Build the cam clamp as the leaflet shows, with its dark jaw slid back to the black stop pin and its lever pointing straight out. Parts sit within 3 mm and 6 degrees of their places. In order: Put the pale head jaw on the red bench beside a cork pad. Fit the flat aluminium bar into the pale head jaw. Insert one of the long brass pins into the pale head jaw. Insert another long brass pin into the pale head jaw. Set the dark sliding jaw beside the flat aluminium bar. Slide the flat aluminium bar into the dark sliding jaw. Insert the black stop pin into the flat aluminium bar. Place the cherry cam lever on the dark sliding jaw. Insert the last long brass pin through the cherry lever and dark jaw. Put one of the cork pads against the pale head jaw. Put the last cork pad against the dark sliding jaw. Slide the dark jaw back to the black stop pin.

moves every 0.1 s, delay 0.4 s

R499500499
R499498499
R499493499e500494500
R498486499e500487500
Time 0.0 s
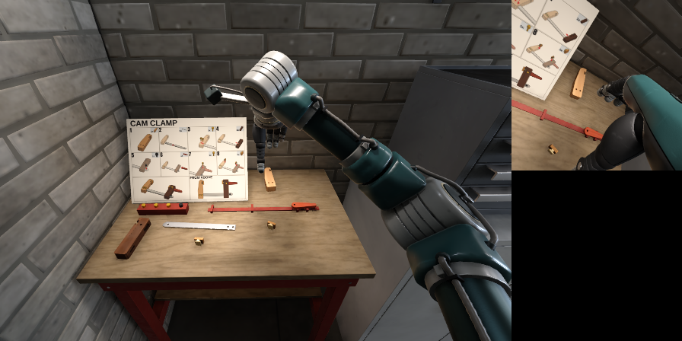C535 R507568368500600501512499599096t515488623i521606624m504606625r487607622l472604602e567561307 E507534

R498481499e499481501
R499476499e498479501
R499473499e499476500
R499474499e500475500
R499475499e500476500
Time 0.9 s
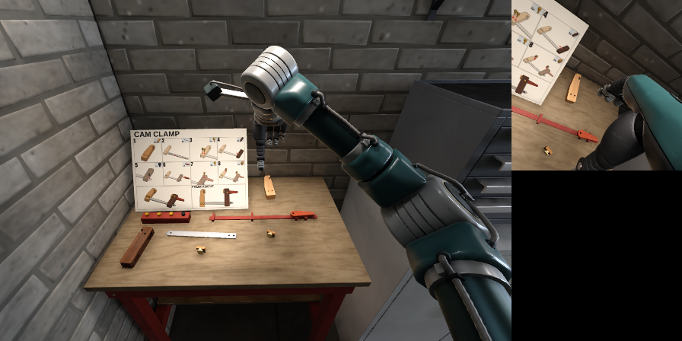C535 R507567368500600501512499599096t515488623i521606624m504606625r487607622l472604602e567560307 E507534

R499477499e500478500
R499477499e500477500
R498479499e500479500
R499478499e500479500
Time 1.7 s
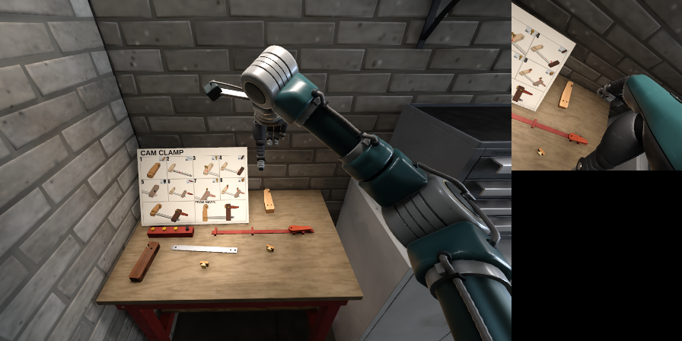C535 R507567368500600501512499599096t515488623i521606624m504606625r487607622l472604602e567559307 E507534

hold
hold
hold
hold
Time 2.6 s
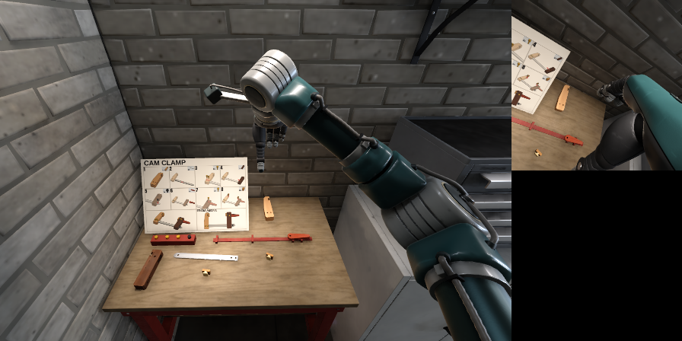C535 R507568368500600501512499599096t515488623i521606624m504606625r487607622l472604602e567560307 E507534

B536518532
B541521537
B544523540
B544523540
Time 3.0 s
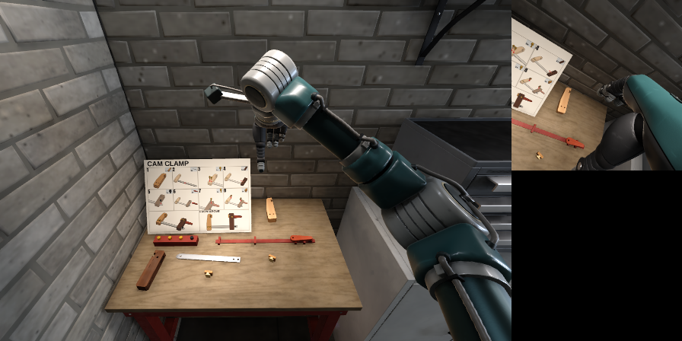C534 R507568369499600501512499599096t515488623i521606624m504606625r487607622l472604602e566560309 E507534

B542522538
B537519535
B531516529
B523512521
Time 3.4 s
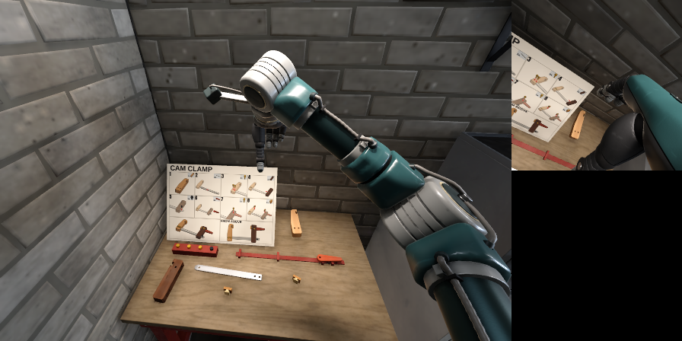C535 R507568369500600500512500599096t515488623i521606624m504606625r487607622l472604602e566560307 E507534

B514507512
hold
hold
hold
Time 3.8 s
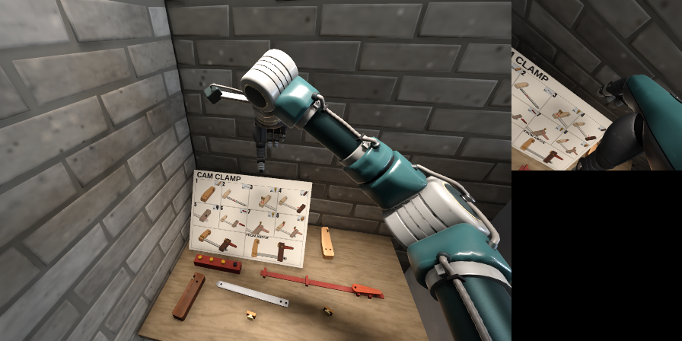C535 R507568368500600500512500599096t515488623i521606624m504606625r487607622l472604602e568560306 E507534

hold
hold
hold
hold
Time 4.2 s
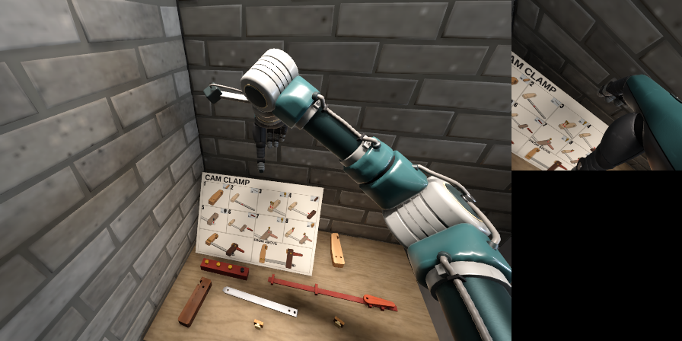C535 R507568367500600501512499599096t515488623i521606624m504606625r487607622l472604602e568560306 E507534

hold
hold
hold
E500501
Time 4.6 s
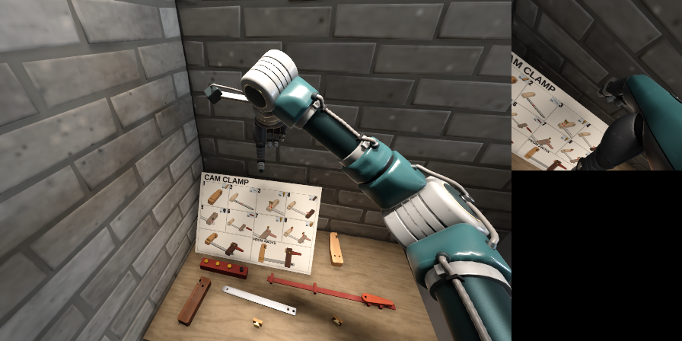C535 R507568368500600501512500599096t515488623i521606624m504606625r487607622l472604602e567560307 E507534

E492514
E477540
E462568
E455580
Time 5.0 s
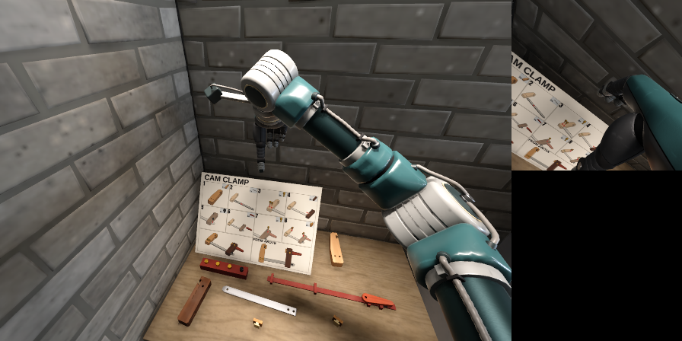C535 R507568368500600501512499599096t515488623i521606624m504606625r487607622l472604602e567560307 E507534

E461569
hold
hold
hold
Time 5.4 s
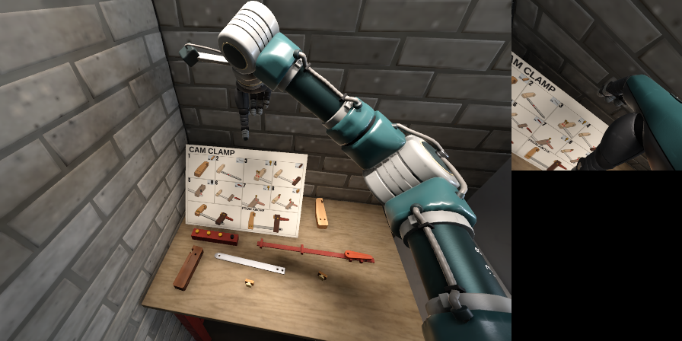C544 R494564370499600501503499600096t515488623i521606624m504606625r487607622l472604602e559557314 E502544

hold
hold
hold
hold
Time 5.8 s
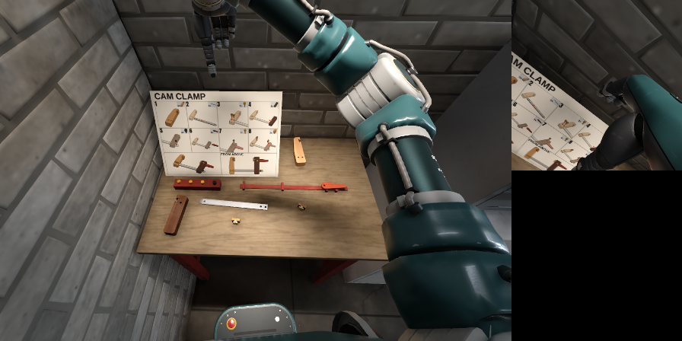C555 R479561370499600501492499600096t515488623i521606624m504606625r487607622l472604602e550553322 E495555

hold
Ri498500500m500488501r500494501l500499500
Ri496500500m500457488r500467498l502482507
Ri495500500m502442464r502439474l505451500
Rm502457455r502446453l507438474
Ri498500500m502481466r504471452l505458454
Rr502493474l503487462
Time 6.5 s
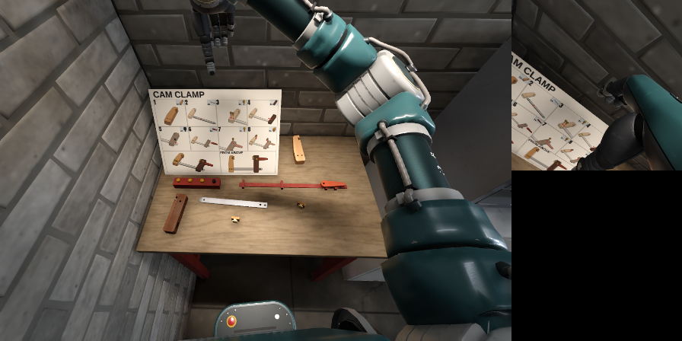C556 R479561370499600501492499600096t515488623i520606624m504598626r487602622l472603603e550553322 E495555

Rm500498493r500499492l501500483
Rm500500496r500500495l501500494
R502500499t500505501i500495501r500501496l500500496
R509501501500498500500t500510502i500490502
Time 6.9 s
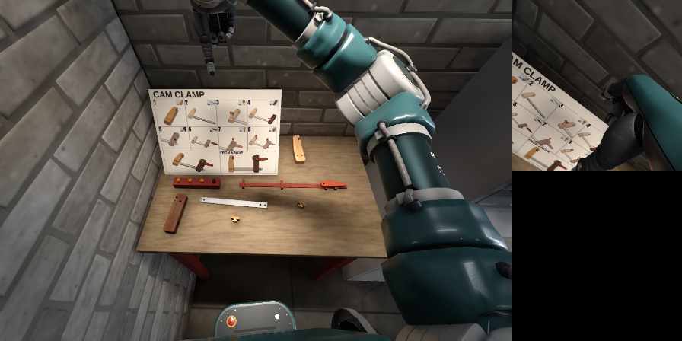C556 R479561370499600501492499600071t515488623i516605624m506544580r490540574l478538571e550553322 E495555

R517502503501496500500t500512501i500488501l500500499
R525503506501494500500t500511499i500487495
R533503507501492500500t500510494i500489491
R540504509501490500500t500511488i500489484
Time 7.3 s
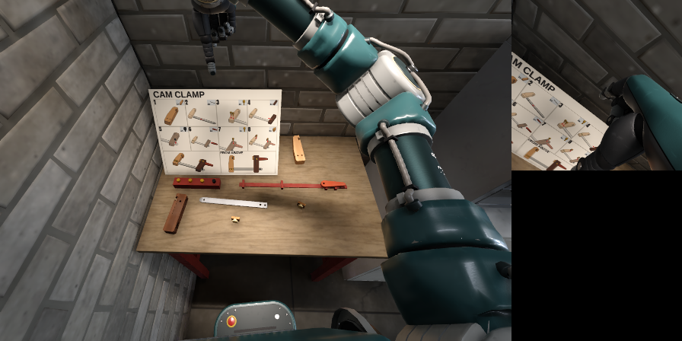C556 R480561370499600501491499600067t515491624i515602625m506543575r490540567l479539560e550553322 E495555

R546505511502488500500t501511484i500496492
R550505512502486500500t499505491i500497493
R551505512502485500500t500502496i500500499
R552506512502484500500t499503500i500496499m500500499r500500499l500500499e540508481
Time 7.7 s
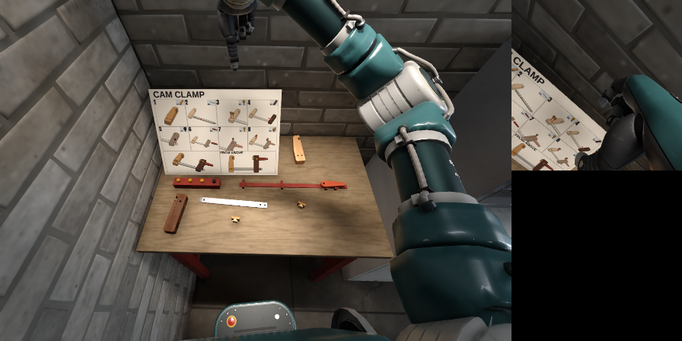C556 R492562373499600502482498598042t515506621i516584618m506543575r490540567l479539560e560556321 E495555

R552507512502483499500t500500499i500499498l501500500
R551508513503482499500t500501501i500498500
R548515512503481499500t500504500i500495499m500500498r500500498l500500498
R543524510503481499500t500500499i500500499m500500501r499500500l499500500
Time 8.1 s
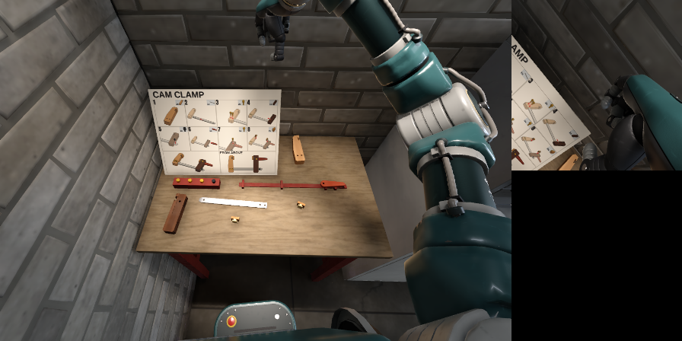C556 R512564379499600504462495592032t516514609i516580610m506543575r490540566l479539560e577561315 E495555

R535535507503481499500t500503498i500498498m500500499r500500499l500500499
R523543505503481499500t501498498i500503499m500500501r500500501l500500501
R513549502503481498500r500500501
R504552499503482498500
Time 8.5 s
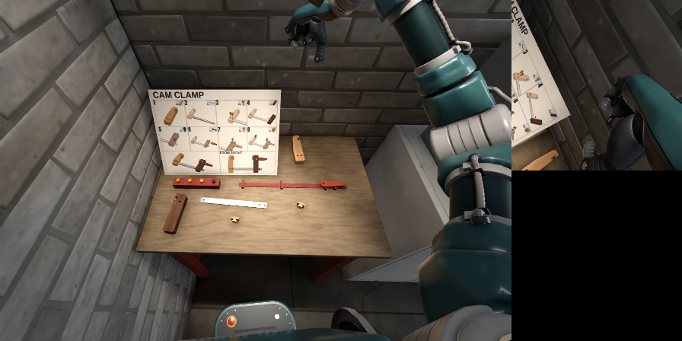C556 R534570385499600508439493579027t515517610i516575609m506544573r490540565l479539558e590565308 E495555

R500553498503482498500
R499553498503481498500
R499554498503481497500
R499555498503482497500e491517500
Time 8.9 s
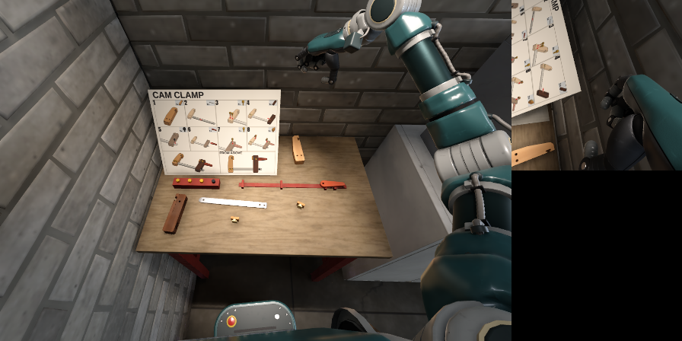C556 R543589388498599511420492559029t516516607i516578608m506543574r490540566l478539559e595573302 E495555

R498555498503482497500e489516501
R499554498503483497500e486516503
R498554498503484497500e483516504
R499552498503485497500
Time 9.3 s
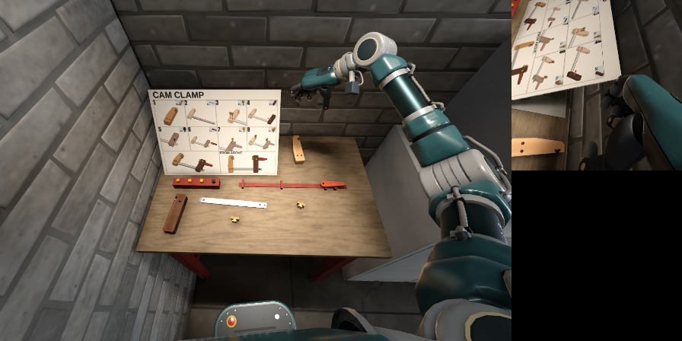C556 R543611388498599515407493535030t516516607i516578608m506543574r490540566l478539559e593582300 E495555

R499549497502487498500
R499543498502489498500
R499537498502491498500
R499531498501493498500
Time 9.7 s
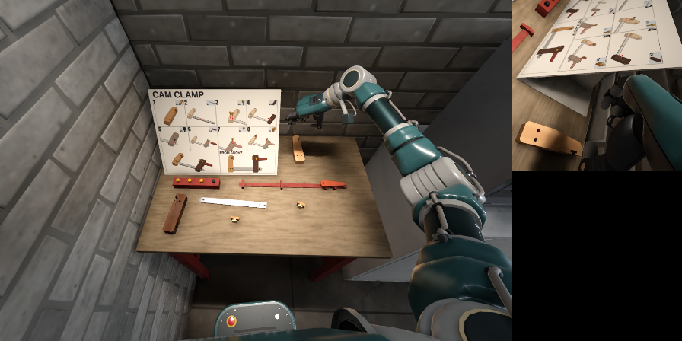C556 R543634388498598518401496512030t516516607i516578608m506543574r490540566l478539559e588589300 E495555

R499525498501495498500
R499518498501497499500
R499511498501498499500
R499504499
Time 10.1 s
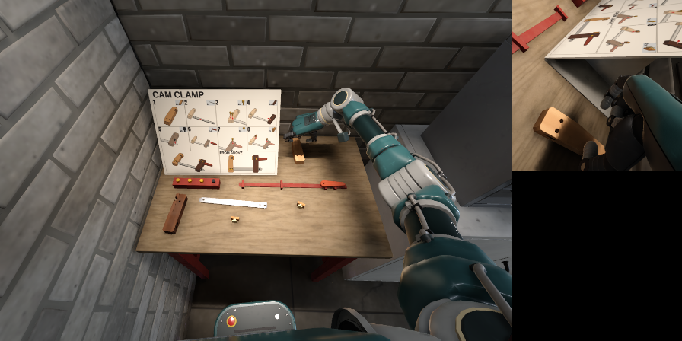C556 R543652387498598520400498496030t516516607i516578608m506543574r490540566l478539559e580594302 E495555

R499500499
R499499499500500500500
R499499498
R499501499
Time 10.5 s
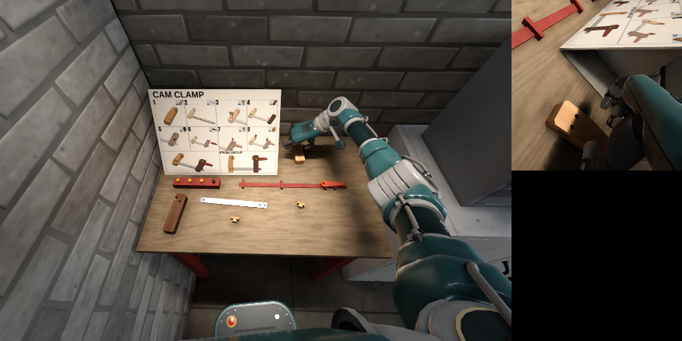C556 R543660387498598521400500492030t516516607i516578608m506543574r490540566l478539559e576596304 E495555

R501506502
R501510503
R500513502
R500513499
R500510498
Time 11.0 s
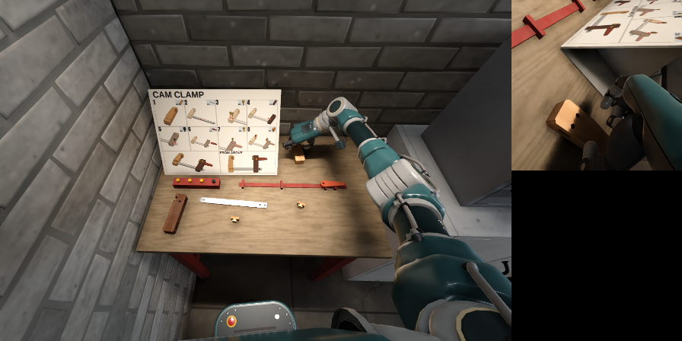C556 R543660388498598521400500492030t516516607i516578608m506543574r490540566l478539559e575596304 E495555

R499506498
hold
hold
hold
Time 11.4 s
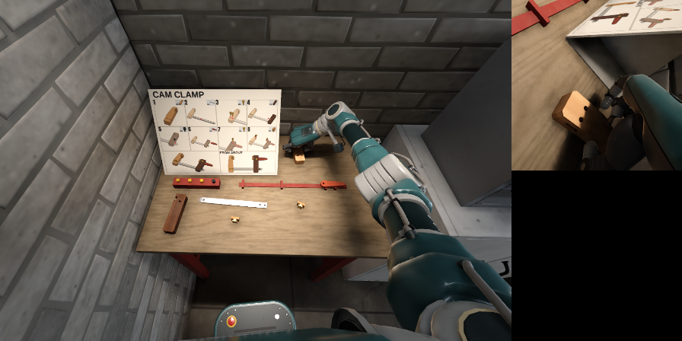C556 R544666389498598521400500492030t516516607i516578608m506543574r490540566l478539559e569595307 E495555

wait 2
R499498496
R498498495
R499498496
hold
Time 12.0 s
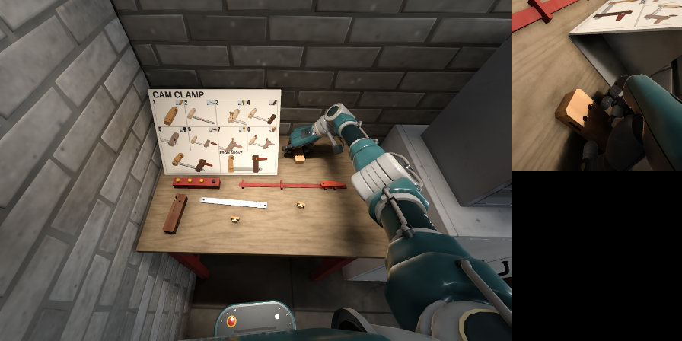C556 R544667389498598521400500492030t516516607i516578608m506543574r490540566l478539559e568595307 E495555

hold
hold
Rt500504499i500495500
hold
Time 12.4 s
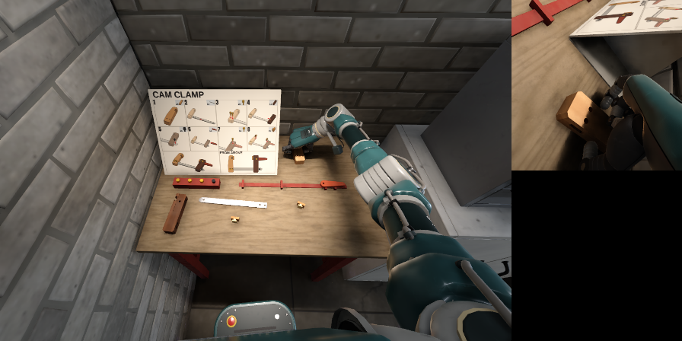C556 R544667388498598521400500492030t516516607i516578608m506543574r490540566l478539559e569596306 E495555

Rt500504499i500495500
Rt501504500i501495500
Ri501495500
Rt500503500i500495500
Rt499499499i500498499
